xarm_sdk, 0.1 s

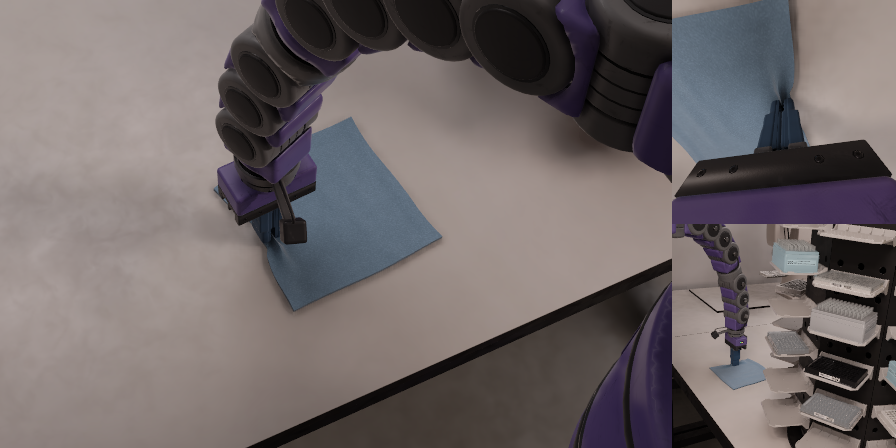R 523 246 17, 0 0 -100, -11 99 0, 4. Camera -72 495 1131, 44 -25 -86, -41 -91 6
arm.set_servo_cartesian([523.0, 246.5, 16.9, -179.8, -0.1, -173.9])
arm.set_gripper_position(35)

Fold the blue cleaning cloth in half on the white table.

arm.set_servo_cartesian([524.2, 238.5, 35.2, -180.2, -0.4, -173.9])
arm.set_gripper_position(0)
